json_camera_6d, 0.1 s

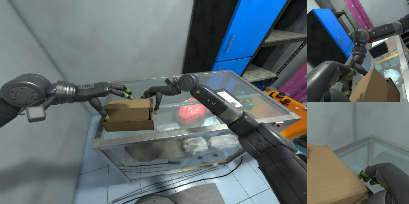R -24 15 525, -49 81 33, -61 -59 54, 96, tips 15 -13 123, 21 104 125, 4 106 126, -13 107 122, -28 104 102. L -130 18 382, 45 56 70, -76 65 -3, 96, tips 15 13 123, 21 -106 124, 4 -106 125, -13 -107 122, -28 -103 103. Base. Head 8 32. Camera 426, -3 -72 -69
{"right": {"position": [-0.024, 0.015, 0.525], "rotation": [-0.626, -0.062, -0.777, -0.607, -0.586, 0.536], "gripper": 0.096, "thumb": [0.015, -0.013, 0.123], "index": [0.021, 0.104, 0.125], "middle": [0.004, 0.106, 0.126], "ring": [-0.013, 0.107, 0.122], "little": [-0.028, 0.104, 0.102]}, "left": {"position": [-0.130, 0.018, 0.382], "rotation": [0.475, 0.514, -0.714, -0.757, 0.652, -0.034], "gripper": 0.096, "thumb": [0.015, 0.013, 0.123], "index": [0.021, -0.106, 0.124], "middle": [0.004, -0.106, 0.125], "ring": [-0.013, -0.107, 0.122], "little": [-0.028, -0.103, 0.103]}, "base": [0.000, 0.000, 0.000], "head": [0.139, 0.559]}

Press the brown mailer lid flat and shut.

{"right": {"position": [-0.024, 0.015, 0.525], "rotation": [-0.626, -0.062, -0.777, -0.607, -0.586, 0.536], "gripper": 0.096, "thumb": [0.015, -0.013, 0.123], "index": [0.021, 0.105, 0.124], "middle": [0.004, 0.106, 0.126], "ring": [-0.012, 0.107, 0.122], "little": [-0.028, 0.104, 0.102]}, "left": {"position": [-0.162, 0.019, 0.379], "rotation": [0.431, 0.580, -0.691, -0.827, 0.560, -0.045], "gripper": 0.096, "thumb": [0.015, 0.012, 0.122], "index": [0.021, -0.106, 0.124], "middle": [0.004, -0.106, 0.125], "ring": [-0.013, -0.106, 0.122], "little": [-0.028, -0.104, 0.102]}, "base": [0.000, 0.000, 0.000], "head": [0.140, 0.559]}
